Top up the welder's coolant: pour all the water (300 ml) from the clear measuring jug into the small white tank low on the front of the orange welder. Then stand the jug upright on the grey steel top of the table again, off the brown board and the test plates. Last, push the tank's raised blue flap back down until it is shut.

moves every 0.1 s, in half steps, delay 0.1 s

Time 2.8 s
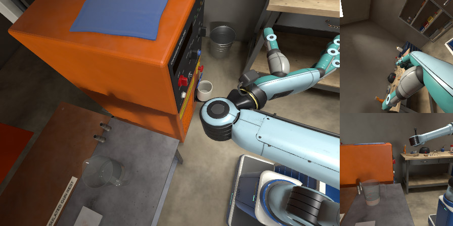C567 R562575320533492594594501467114t518487647i525624648m505625649r485625645l467623622e605564221

hold
Rt500498500i500503499m500501500
Rt500490496i500512494m500507496r500503498l500501499
Rt499481490i500521487m500517489r500512493l499507496
Rt501476483i500524481m500524482r500522485l498516488
Rt501480484i500518482m500522482r500523483l498521483
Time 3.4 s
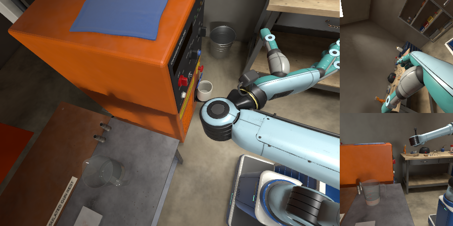C567 R562575320533492594594501467114t517472640i525640641m505637641r485633640l466625621e605564221

Rt499488489m500512489r500513488l498518482
Rt499495494i500504495m500505494r500507493
Rm500502498r500505495
Rl499504495
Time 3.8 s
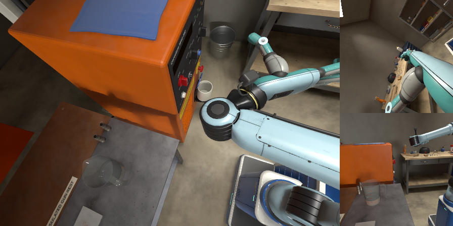C567 R562575320533492594594501467114t517456626i525654625m505654626r485652624l465644605e605564221

R497504497500496500500
R489510494497492501500l499504495
R473522485497482501500l499504495
R455536475495468503500
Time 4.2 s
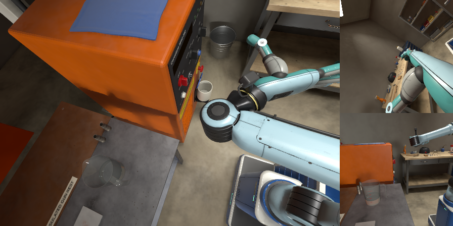C567 R561576320531493595595501469114t517456625i525654625m505655626r485655621l464646602e606564221

R433552460492454504500l499502497
R417568444491444503500
R405580430489440503500
R400586418489438501500
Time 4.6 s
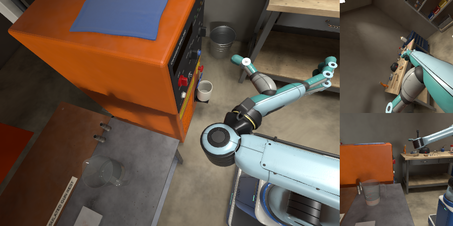C567 R548585313506496600600503494114t517457625i525654625m505655626r485655621l464648600e613565218

R399588409489442501500
R399588403492444499500
R398586398492450498500
R399584395492454498500
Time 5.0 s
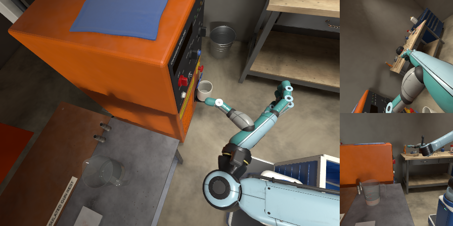C567 R532598300477501597597504523114t517457625i525654625m505655626r485655621l464648601e616566219

R400584393495456496500
R400582391495460496500
R400582393495462494500
R398580392497464495500
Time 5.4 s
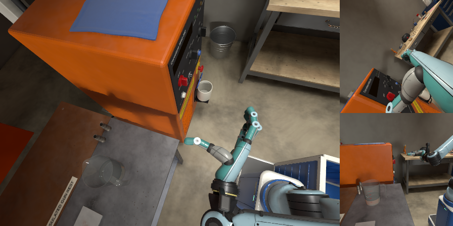C567 R514612283454504589589503546114t517457625i525654625m505655626r485655621l464648601e611567221

R398580392497464495500
R395580393497466495500
R390580396497466495500
R387580399500468494500
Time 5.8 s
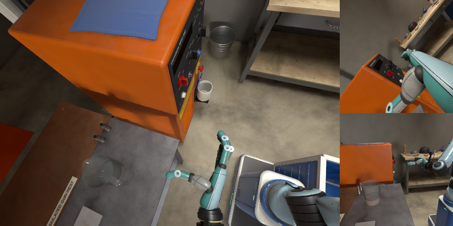C567 R496625265438506578579502562114t517457625i525654625m505655626r485655621l464648601e598568220

R383580404500468494500
R380578410500468494500
R372578420499468496500
R367578429499466496500
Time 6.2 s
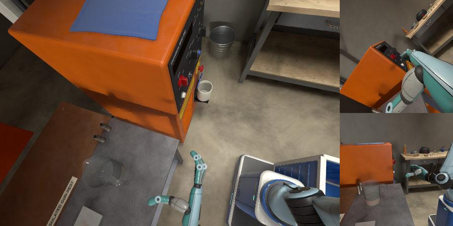C567 R474640247425509565565500576114t517457625i525654625m505655626r485655621l464648601e576572211

R371572444499468497500
R380564460497470497500
R403550476497476497500
R429536486499480497500
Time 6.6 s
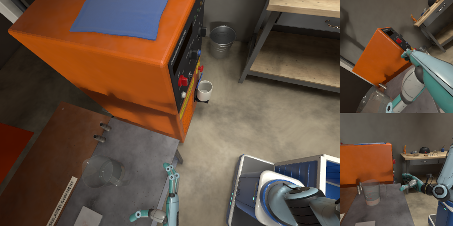C567 R455650238416510553553500585114t517457625i525654625m505655626r485655621l464648601e564577207

R456520492
R478510497
hold
hold
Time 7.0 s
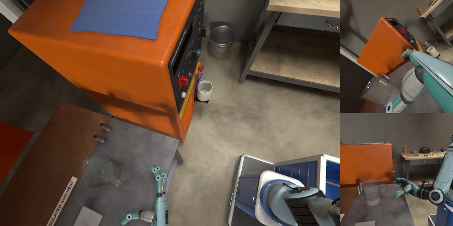C567 R445655236412511546546500589114t517457625i525654625m505655626r485655621l464648601e558580206

hold
R497500501t501500501i500500501m500499501l501500500
R492502504t501504503i500497504m500496504r500496504l501496504
R483504507t500506504i500495505m500495505r500495505
R464508516i500494505m500495505r500495505
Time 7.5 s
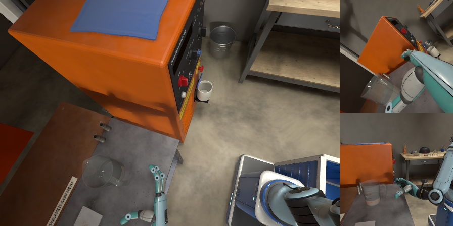C567 R445655236412511546546500589114t518459627i525652628m505652628r485653624l465644605e557580206

R446512525t500502502i500499500m500499500r500496504
R428516534t500504503i500497502m500498501
R417518537t501500500i500500501m500499501
R408520540t500502502i500501500m500500501
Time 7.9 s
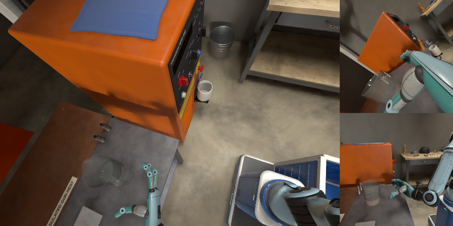C567 R437657239412511546546500589114t518463630i525649630m505649631r485649628l466641608e552583207

R408520540t500507505i500497501m500498501
R414520540t500500501i500499501m500499501
R424518535t500501501i500498502
R441512527t500504502i500497502m500498500
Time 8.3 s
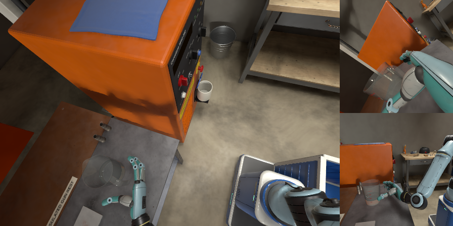C567 R421660247412511546546500589114t518466633i525647632m505648633r485648629l466641608e538590209

R459508516t500497499i500501500m500500501
R478504510t500496498i500502499
Ri500502499m500501500
hold
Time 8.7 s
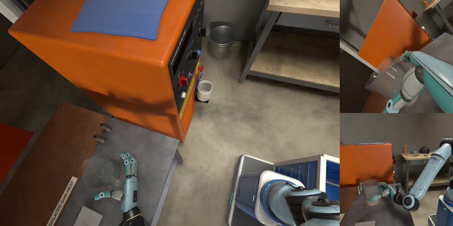C567 R414662250412511546546500589114t518464633i525647632m505648633r485648629l466641608e535592210

hold
hold
Rt500501502i500498502m500498502r500498502l501497503
Rt500505504i500495504m500495504r500494505l501494505
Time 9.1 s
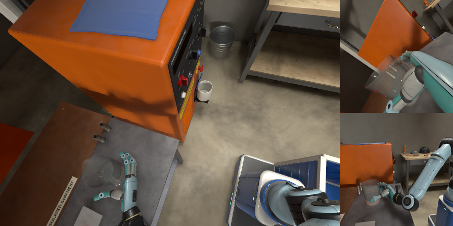C567 R414662250412511546546500589114t518464632i525647632m505648633r485648629l466641609e535592210

Ri500494504m500495504l500494505
Ri500494504m500495504r500494504l500495504
Rt500502501i500496504m500495504r500495504l500497503
Ri500497503m500495504r500495504l500497503
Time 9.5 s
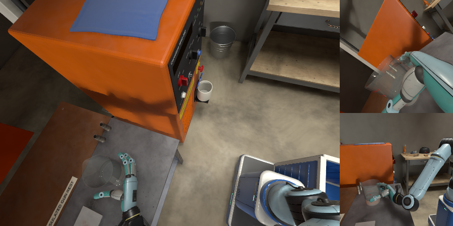C567 R414662250412511546546500589114t518469636i525640637m505641638r485641635l466633615e535592210

Rt500501501i500496504m500495504r500495504l500495503
Rt500503502i500494504m500495504r500494504l500495503
Rt500505502i500493504m500495503r500494503l500496503
Rt500506503i500493504m500494503r500494503l500495504
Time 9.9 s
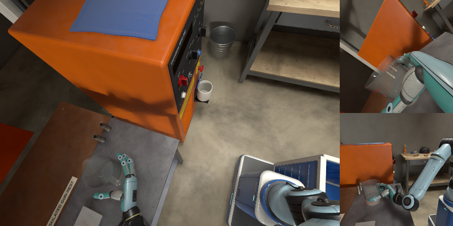C567 R414662250412511546546500589114t518471638i525636642m505636643r485635639l467628619e535592210

Rt500505503i500495503m500495503r500495503
Rt500504503i500495503m500495503r500496503l500495503
Rt500504503i500494503m500495503r500496502l500496502
Rt500505503i500494503m500495502r500495501
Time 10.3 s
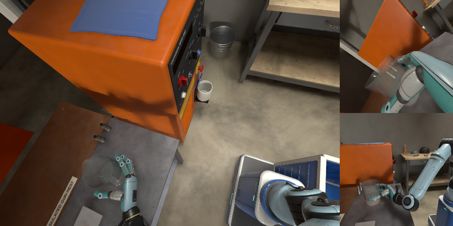C567 R414662250412511546546500589114t518478642i525628646m505629647r485628643l467622623e535592210

Rt500506503i500495502m500495501r500495501
Rt500506503i500496501m500495500r500496500l500502499
Rt500505502i500501499m500495500r500494500
Rt500505502i500502499m500494500r500495500
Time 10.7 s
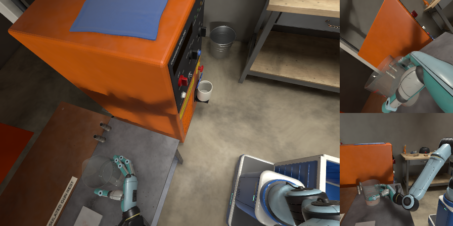C567 R414662250412511546546500589114t518485646i525621649m505621649r485621644l467621624e535592210

Rt500505501m500494500r500494500
Rt500505501m500494500r500494500l500499500
Rt500507500i500503499m500499500r500494500
Rt500506500r500494500l500501500
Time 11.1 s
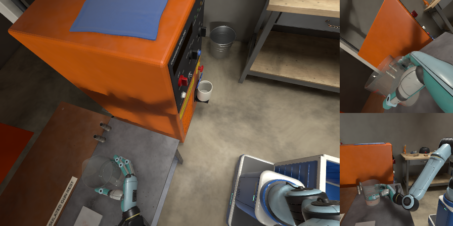C567 R414662250412511546546500589111t518491648i525624648m505616649r485614644l467621623e535592210

Rt500506501i500499500m500497500r500503500l500500501
Rt500517503i500492502m500493500l500497502
Rt501529503i500486503m500490500r500502500l501494503
Rt501530502i500487503m500488500r500499501
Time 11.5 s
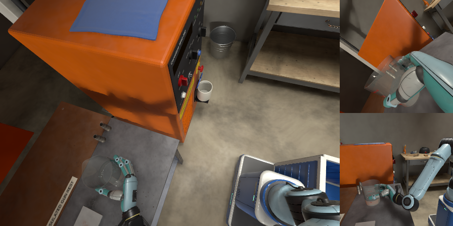C567 R414662250412511546546499589107t518495648i525623648m505616649r485615644l467619624e534593210

Rt501531500i500488503m500483500r500494501
Rt501530500l500498501
Ri500488503r500495500
R500494500
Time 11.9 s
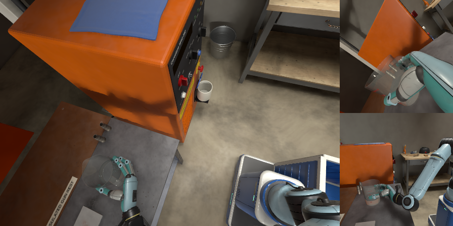C567 R414662250412511546546499589103t518497648i525619649m505617649r485615645l467615626e534593210

R500486500
R501470498
R504456495
R507448490
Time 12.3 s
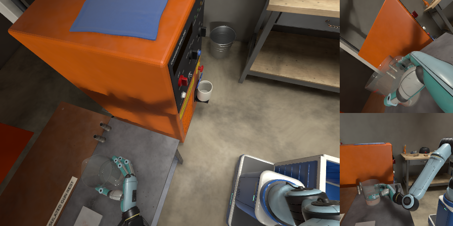C567 R414660250412511546546499589103t517497648i524619650m504616649r485614645l467614627e535592210

R513448485
R513456485
R510468488
R506482494
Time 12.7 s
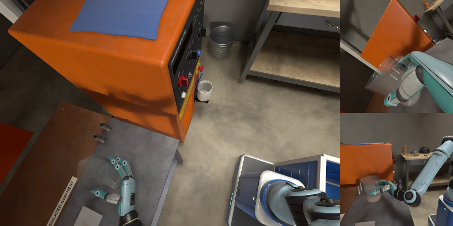C567 R415652248412511545546500589103t517497648i524619650m504616649r485614645l467614627e540588210

R503492497
hold
hold
R509496505499498502500
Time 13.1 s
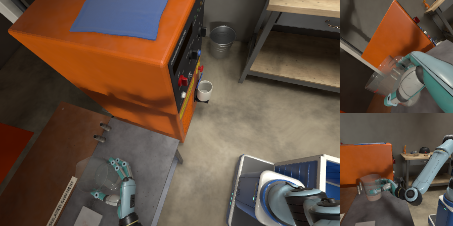C567 R416651247412511546546500589103t517497648i524619650m504616649r485614645l467614627e541587210

R522494511
R543492524
R564490537500496500500
R591486552500496500500
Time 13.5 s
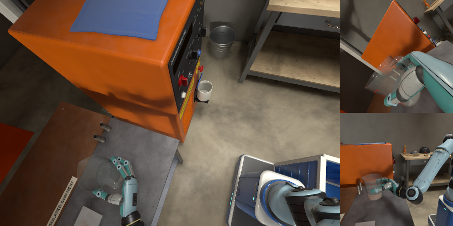C567 R419650248411511545545500589103t517497648i524619650m504616649r485614645l467614627e544586210

R614484563500496500500
R629486570499496502500
R636486574501498503500
R640490576t502532501i500490503m501485500r500495501
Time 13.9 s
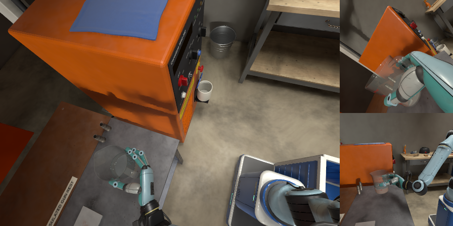C567 R436648258410510542542500591103t517497648i524619650m504616649r485614645l467614627e559579216

R640492576501502503500e609464528
R640498576501502503500
R640502576503504503500
R639504578503504503500
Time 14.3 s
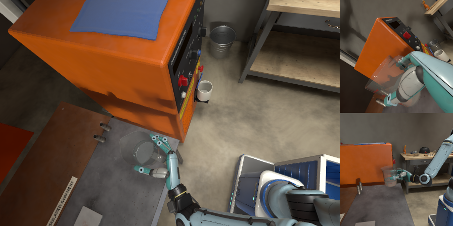C567 R461647271409509541542500591103t517496648i524619650m504616649r485614645l467614627e582572221

R639508579503506503500
R636514581
R633518582501506503500
R633524584502508501500
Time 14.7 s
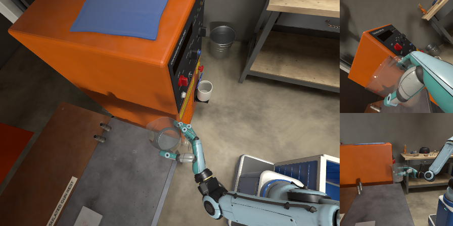C567 R482648283410507543543499590103t517496648i524619650m504615649r485613645l467614627e594570222

R630530585
R625538588500508500500
R622544593498506499500e539518483
R615550595497506497500e522522484
